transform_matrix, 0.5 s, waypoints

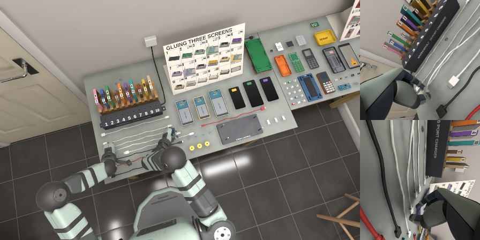R 504 -176 22, 0 -67 -75, 100 0 0, 8, tips 12 25 105, 13 54 106, 5 37 62, -8 34 56. L 502 149 47, 0 9 -100, -100 0 0, 5, tips 14 -27 104, 14 -50 105, 5 -38 53, -8 -36 47. Base. Camera 259 -101 1253, 25 -9 -96, -28 -96 2
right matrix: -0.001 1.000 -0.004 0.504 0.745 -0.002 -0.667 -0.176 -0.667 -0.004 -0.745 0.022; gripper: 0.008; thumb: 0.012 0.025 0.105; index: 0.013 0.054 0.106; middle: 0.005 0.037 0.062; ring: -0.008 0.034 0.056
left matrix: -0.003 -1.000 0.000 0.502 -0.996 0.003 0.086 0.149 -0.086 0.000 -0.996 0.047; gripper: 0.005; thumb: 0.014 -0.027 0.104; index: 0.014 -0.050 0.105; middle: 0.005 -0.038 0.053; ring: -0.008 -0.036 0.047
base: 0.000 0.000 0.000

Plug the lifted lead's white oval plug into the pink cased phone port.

right matrix: -0.002 1.000 -0.004 0.504 0.744 -0.002 -0.668 -0.177 -0.668 -0.004 -0.744 0.014; index: 0.012 0.055 0.106; ring: -0.008 0.035 0.055
left matrix: -0.003 -1.000 0.001 0.502 -0.996 0.003 0.086 0.150 -0.086 0.000 -0.996 0.047; gripper: 0.000; thumb: 0.015 -0.037 0.101; index: 0.015 -0.041 0.102
